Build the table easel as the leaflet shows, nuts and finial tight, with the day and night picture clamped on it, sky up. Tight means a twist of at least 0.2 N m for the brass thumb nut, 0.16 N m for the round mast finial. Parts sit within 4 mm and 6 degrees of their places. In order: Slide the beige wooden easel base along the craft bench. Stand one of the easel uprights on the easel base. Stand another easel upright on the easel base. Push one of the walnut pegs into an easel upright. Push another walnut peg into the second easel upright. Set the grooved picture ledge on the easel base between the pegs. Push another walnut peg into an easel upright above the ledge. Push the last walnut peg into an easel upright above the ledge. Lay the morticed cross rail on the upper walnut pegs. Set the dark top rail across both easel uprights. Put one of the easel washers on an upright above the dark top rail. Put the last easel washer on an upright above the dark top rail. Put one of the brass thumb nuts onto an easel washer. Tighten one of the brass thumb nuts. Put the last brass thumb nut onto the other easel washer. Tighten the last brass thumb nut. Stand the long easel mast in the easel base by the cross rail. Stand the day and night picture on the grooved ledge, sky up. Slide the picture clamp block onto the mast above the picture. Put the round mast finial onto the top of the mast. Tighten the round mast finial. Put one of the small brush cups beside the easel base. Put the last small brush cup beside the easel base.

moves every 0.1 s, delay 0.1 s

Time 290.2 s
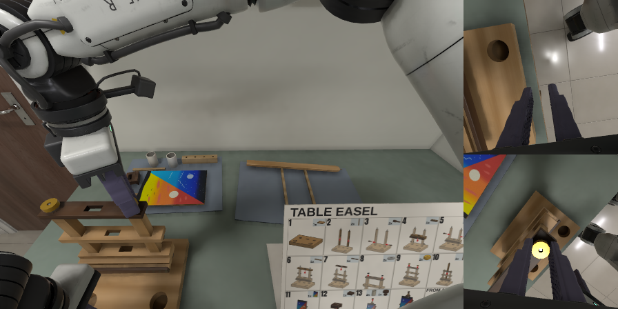C540 R453581304500600500550500413024e526497298 L439628264500600500500500400024e373541234 E480540

hold
hold
hold
hold
R500500500500476500500
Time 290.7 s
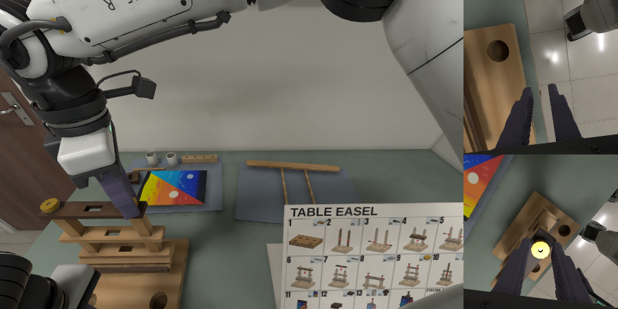C540 R453581304500600500548500413032e526497298 L439628264500600500500500400024e373541234 E480540

R500500500500453500500
R500501501500446500500
R500500501500446500500
R500500500500445500500
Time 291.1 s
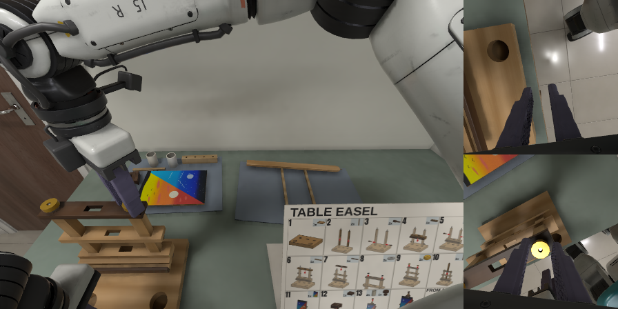C540 R453581304500600500587500451032e527501302 L439628264500600500500500400024e373541234 E480540

R500500499500445500500e501510508
R500500500500445500500
R500500500500445500500
R500500500500446500500
